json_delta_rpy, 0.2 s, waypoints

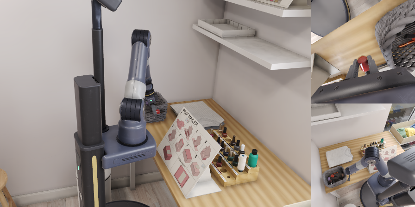R 333 287 126, 27 -12 -95, 32 95 -3, 29. Base. Camera -482 -1271 1034, 42 80 -44, 89 -45 4

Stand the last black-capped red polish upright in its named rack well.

{"arm": {"position": {"x": -12.4, "y": -12.5, "z": -29.4}, "rotation": {"roll": 0.8, "pitch": -0.1, "yaw": -7.0}, "grip": 0.21}, "base": {"forward": 0.1, "left": 0.0, "turn_left": 0.0}}
